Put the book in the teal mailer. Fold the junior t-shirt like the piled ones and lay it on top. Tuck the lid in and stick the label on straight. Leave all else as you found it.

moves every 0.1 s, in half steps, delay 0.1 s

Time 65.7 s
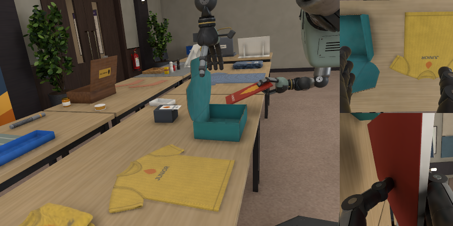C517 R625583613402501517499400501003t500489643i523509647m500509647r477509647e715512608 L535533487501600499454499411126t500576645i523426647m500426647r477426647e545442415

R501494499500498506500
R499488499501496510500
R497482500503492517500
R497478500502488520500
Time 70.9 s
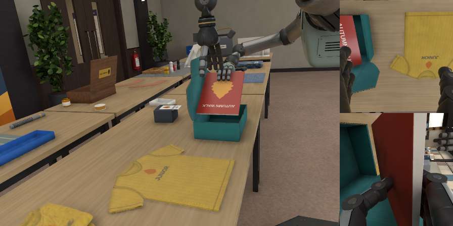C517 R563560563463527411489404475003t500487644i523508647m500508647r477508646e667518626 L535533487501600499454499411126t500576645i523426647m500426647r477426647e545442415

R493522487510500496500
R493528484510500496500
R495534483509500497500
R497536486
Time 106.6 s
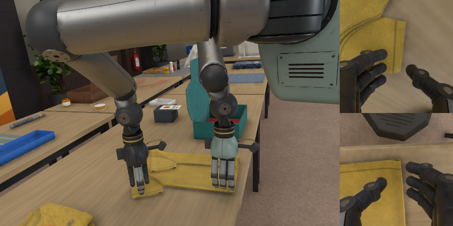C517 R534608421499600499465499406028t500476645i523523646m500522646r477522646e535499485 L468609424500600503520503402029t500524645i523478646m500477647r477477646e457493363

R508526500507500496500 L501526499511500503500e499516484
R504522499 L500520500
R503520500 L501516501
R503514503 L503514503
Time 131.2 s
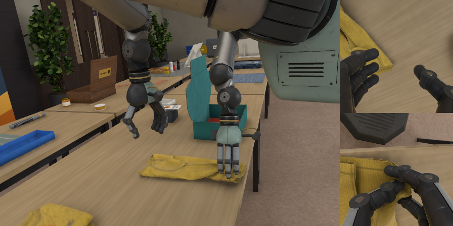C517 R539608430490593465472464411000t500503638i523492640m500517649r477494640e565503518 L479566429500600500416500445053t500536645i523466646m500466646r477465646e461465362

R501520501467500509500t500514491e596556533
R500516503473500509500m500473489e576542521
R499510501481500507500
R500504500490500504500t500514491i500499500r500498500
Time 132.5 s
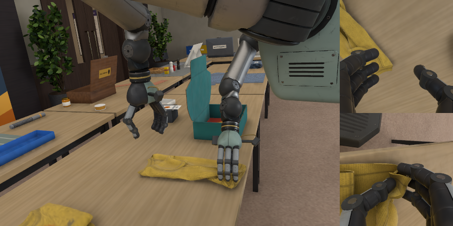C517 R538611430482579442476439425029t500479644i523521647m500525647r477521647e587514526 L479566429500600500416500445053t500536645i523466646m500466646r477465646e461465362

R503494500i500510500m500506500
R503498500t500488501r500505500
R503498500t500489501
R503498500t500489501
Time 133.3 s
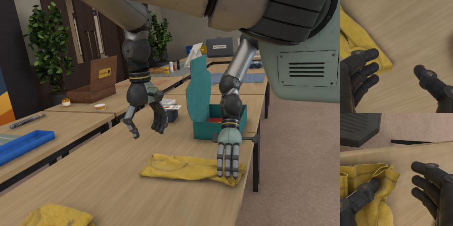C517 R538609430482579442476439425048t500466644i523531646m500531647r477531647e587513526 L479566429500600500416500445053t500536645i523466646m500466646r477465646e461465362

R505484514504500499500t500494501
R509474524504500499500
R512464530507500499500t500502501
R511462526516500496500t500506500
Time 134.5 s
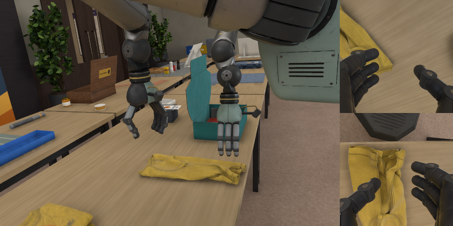C517 R542590440494598483470482406047t500467645i523531646m500531647r477531647e561485516 L479566429500600500416500445053t500536645i523466646m500466646r477465646e461465363

R501482501519500493500
R500490500510500496500
hold
hold
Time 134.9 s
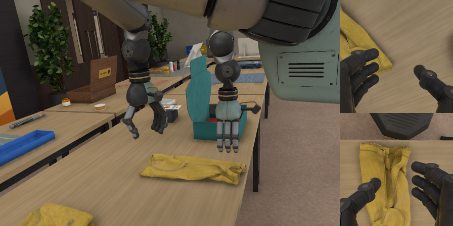C517 R541588440498600492470492405047t500467645i523531646m500531647r477531647e554481510 L479566428500600500416500445053t500536645i523466646m500466646r477465646e461465362

hold
hold
hold
R503500497
hold
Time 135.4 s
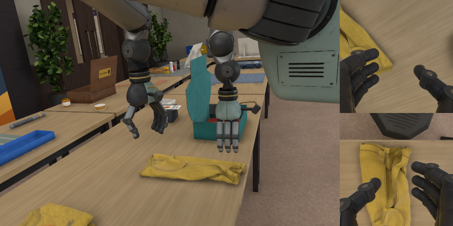C517 R542588440498600492470492405047t500467645i523531646m500531647r477531647e554481510 L479566429500600500416500445053t500536645i523466646m500466646r477465646e461465362

hold
hold
L497506506500508500500t500497500i500503500m500503500r500503500
L494514514500514500500t500495500i500505500m500505500r500505500
L488522525500522500500t500495500m500505500
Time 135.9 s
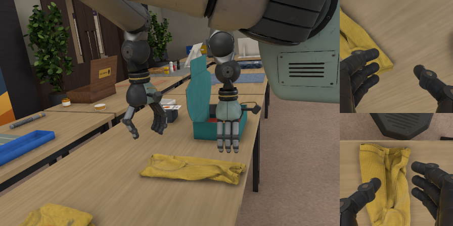C517 R542588440498600492470492405047t500467645i523531646m500531647r477531647e554481510 L478567430500600500414501449051t500535645i523467646m500467647r477467646e461465363

L484526532500530500500t500495500i500504500m500504500r500505500
L485526536500532500500t500493499i500503500m500503500
L488526537501532501500t500499500i500501500m500501500r500501500
L487528535501532501500t500497499i500502500m500502500r500501500
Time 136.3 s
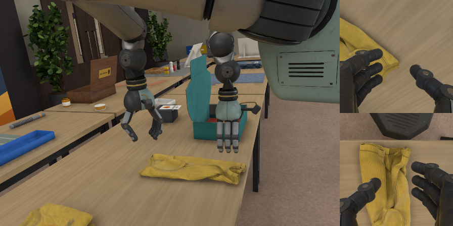C517 R542588440498600492470492405047t500467645i523531646m500531647r477531647e554481510 L475573437501600500405501468040t500529645i523471647m500471647r477472646e461468370

L487530535501532501500t500501500i500501500m500501500
L488530534500532500500
L488530534500532500500
L487530535501532501500
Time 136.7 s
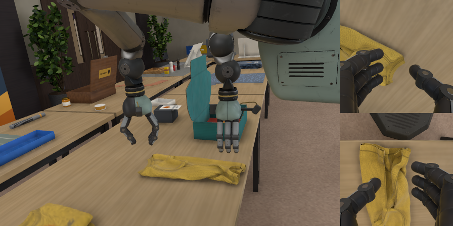C517 R542588440498600492470492405047t500467645i523531646m500531647r477531647e554481510 L471580445501600499400501495039t500529645i523472647m500472647r477472646e463473380

L484530535501532501500
L485530534501530501500e515514541
L488532534501530501500e518514544
L491546528501528501500
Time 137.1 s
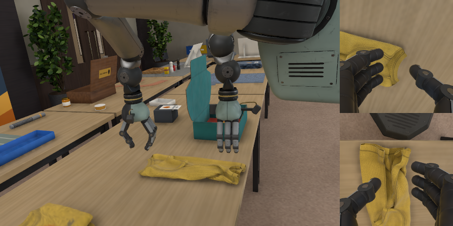C517 R542588440498600492470492405047t500467645i523531646m500531647r477531647e554481510 L468586452501600500401501515039t500529645i523472647m500472647r477472646e465475387

L493560521500526500500
L494554517500520500500
L497536514501514501500
L501516507e503522509
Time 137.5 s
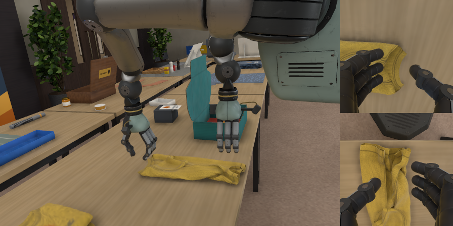C517 R542588440498600492470491405047t500467645i523531646m500531647r477531647e554481510 L466598457501600499405501532039t500529645i523472647m500472647r477472646e468482395

hold
hold
hold
R490504501503500500500 L501506501499500499500
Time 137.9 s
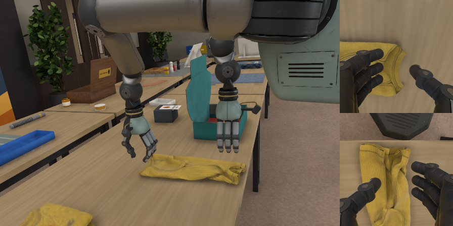C517 R542588440498600492470491405047t500467645i523531646m500531647r477531647e554481510 L466599458500600500406500534039t500529645i523472647m500472647r477472646e469484395

R477508505507502499500 L501514504499500496500
R464516509509502497500 L503524506499498493500
R454520513510502496500e475502474 L501530504499496493500
R450522517513502496500 L503534503499496493500
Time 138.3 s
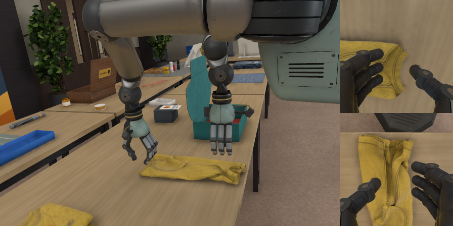C517 R536591442499600496469496405047t500467645i523531646m500531647r477531647e551482507 L466603459504600499406504533039t500529645i523472647m500472647r477472646e469487397

R445522517513502496500 L503534503497496494500e510542519
R443520516511502497500 L501532499497498494500e508546511
R443518516511504497500 L502528493e503538503
R445518515514504497500 L500522492
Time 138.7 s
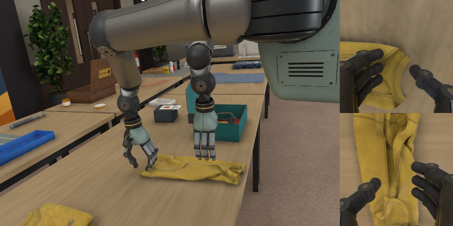C517 R523596446502600505467506406047t500467645i523531646m500531647r477531647e545483500 L467611459509600497405509531039t500529645i523472647m500472647r477472646e471495399

R446518513514502497500 L502516493
R445518515511502497500
R449522516511502497500
R466536511 L501498499
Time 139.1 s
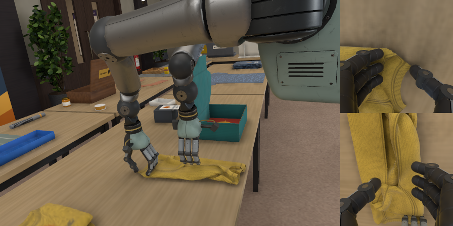C517 R511600450506599514465515407047t500467645i523531646m500531647r477531647e539485492 L467614458509600497405509531039t500529645i523472647m500472647r477472646e471499399

R486550500503500500500
R499546496
R504532496e495518489
R503516497e496508493
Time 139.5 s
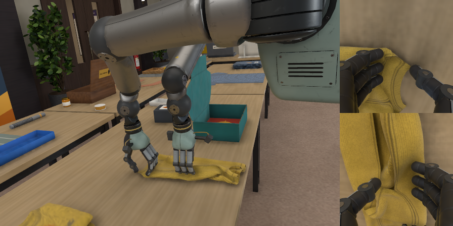C517 R508610450507598517466518408047t500467645i523531646m500531647r477531647e535492486 L466614458509600497405509531039t500529645i523472647m500472647r477472646e471498399

hold
hold
hold
hold
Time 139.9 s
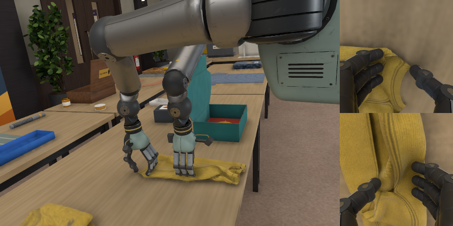C517 R508611450506598517466518408047t500467645i523531646m500531647r477531647e535493486 L466614458509600497405509531039t500529645i523472647m500472647r477472646e471498399

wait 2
R509498497
R516498496
R520498495
R526498492
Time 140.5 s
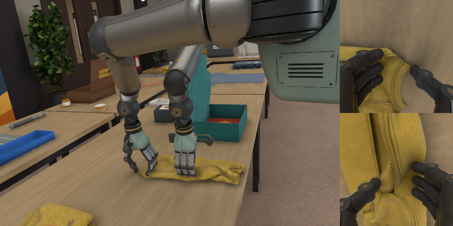C517 R509611450506598517465518408046t500467645i523531646m500531647r477531647e535493486 L466614458509600497405509531039t500529645i523472647m500472647r477472646e471499399

R531500489
R531500489
R531500492
R530500493
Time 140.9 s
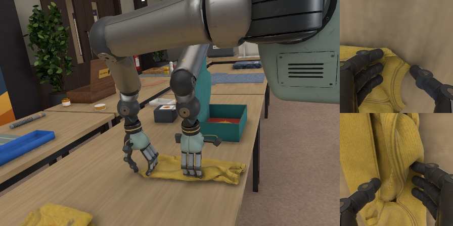C517 R515611448506598517465518408046t500467645i523531646m500531647r477531647e536494487 L466614458509600497405509531039t500529645i523472647m500472647r477472646e471499399

R530500493
R530498493
R530498493
R528498495i500501500
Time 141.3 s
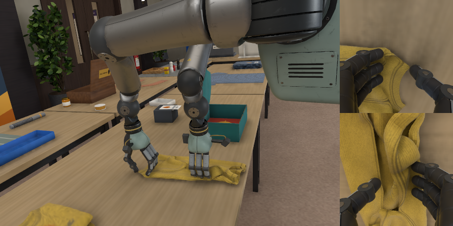C517 R521611447506598517465518408047t500467645i523531646m500531647r477531647e536494488 L466614458509600497405509531039t500529645i523472647m500472647r477472646e471499399

R530500496
R533500496
R531498495e500496500
R530496493
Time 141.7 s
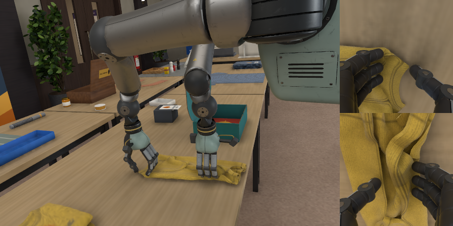C517 R527611446506598517465518408047t500467645i523531646m500531647r477531647e537495489 L466614458509600497405509531039t500529645i523472647m500472647r477472646e471499399

R530498493
R530500496
R528500498
R530502496
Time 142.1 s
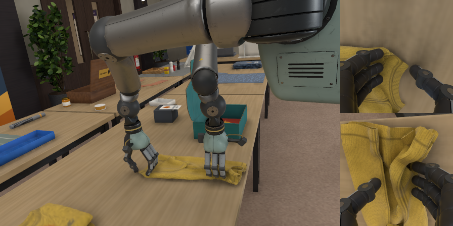C517 R533611445506598517465518408047t500467645i523531646m500531647r477531647e537495490 L466614458509600497405509531039t500529645i523472647m500472647r477472646e471499399

R531502498
R531498498
R531496498
R531496498
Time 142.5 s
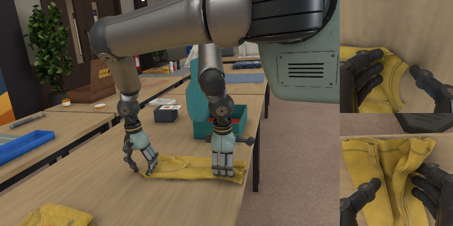C517 R540611444506598516465518408047t500467645i523531646m500531647r477531647e538496490 L467614458509600497405509531039t500529645i523472647m500472647r477472646e471499399

R531498498
R531500498
R531498498
R531494498
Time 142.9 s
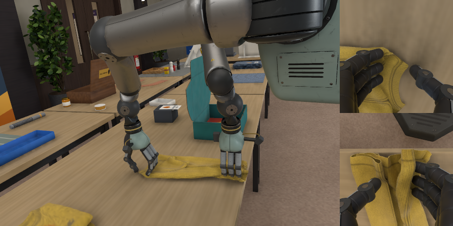C517 R546611444506598517465518408047t500467645i523531646m500531647r477531647e538497491 L467614458509600497405509531039t500529645i523472647m500472647r477472646e471499399

R530488499
R525486500
R521488499
R514488497
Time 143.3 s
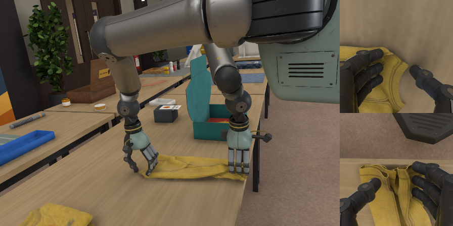C517 R552609444506598516465518408047t500467645i523531646m500531647r477531647e538497491 L467614458509600497405509531039t500529645i523472647m500472647r477472646e471499399

R500474497494500503500
R489456497487500504500e523456539 Le503506503
R482448498486500505500
R480448497486500505500
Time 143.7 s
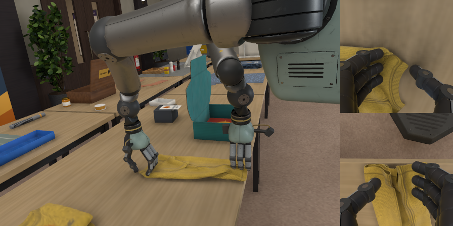C517 R552603443504599512465513407046t500467645i523531646m500531647r477531647e540492495 L466614458509600497405509531039t500529645i523472647m500472647r477472646e471499399

R483448497486500505500
R484450498486500505500
R490468498491500503500
hold
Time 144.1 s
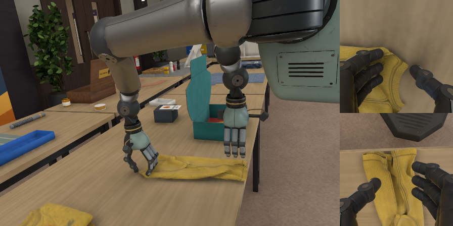C517 R548592443500600502465502406047t500467645i523531646m500531647r477531647e548483504 L466614458509600497405509531039t500529645i523472647m500472647r477472646e471499399

R500498497
hold
R500500500t500498500i500502500m500502500r500502500
R500510503t500495500i500505500m500505500r500505500
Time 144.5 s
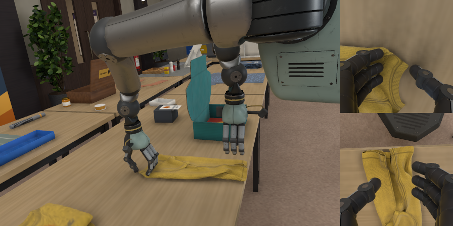C517 R547591443500600500465500406046t500467645i523531646m500531647r477531647e549482505 L466614458509600497405509531039t500529645i523472647m500472647r477472646e471499399

R497522506t500491500i500508500m500508500r500509500
R496538510499498501500t500491500i500508500m500508500r500508500
R497548514497496500500t500494500
R497550514497496500500
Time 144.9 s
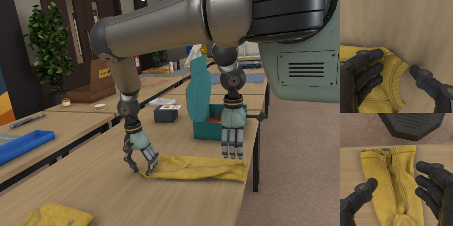C517 R546596444500600500465500406060t500461645i523538647m500538647r477538647e550486507 L467614458509600497405509531039t500529645i523472647m500472647r477472646e471499399

R496550513e510532510
R497550508499498501500r500501500
R498548507
R501540501
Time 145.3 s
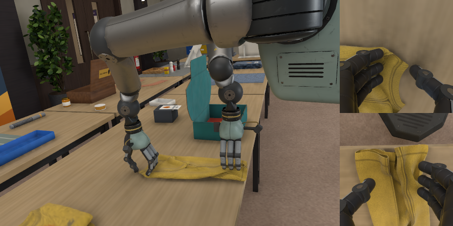C517 R545607447500600498468498405065t500458645i523541646m500541647r477540647e553494509 L467614458509600497405509531039t500529645i523472647m500472647r477472646e471499399

R501530499
R501514499
hold
hold
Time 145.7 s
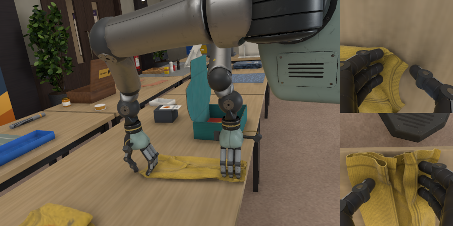C517 R545614447500600498468498405065t500458645i523541646m500541647r477541647e553500509 L467614458509600497405509531039t500529645i523472647m500472647r477472646e471499399

R503502500
R501502499t500498500i500502500m500502500r500502500
R499502496t500493500i500505500m500505500r500506500
R499502493t500489500i500508500m500510499r500510500
R497502491t500484500i500510500m500514499r500515500
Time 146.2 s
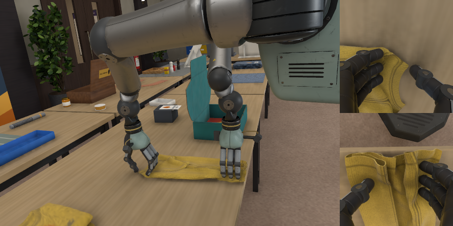C517 R545614447499600498468498405071t500455645i523544646m500544647r477543646e553500509 L467614458509600497405509531039t500529645i523472647m500472647r477472646e471499399

R496500493t500481499i500511500m500517499r500518499
R496500493t500483499m500508500r500515499
R496500493t500487498m500501500r500508499
R497500491r500498500
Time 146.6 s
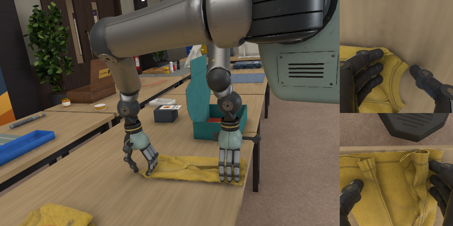C517 R544614446500600499468499405103t500438644i523555647m500559646r477562646e552500508 L467614458509600497405509531039t500529645i523472647m500472647r477472646e471499399

R499500493t500497499r500494501
R500500494t500500499
Rt500503500
Rt500507502i500498500m500497500
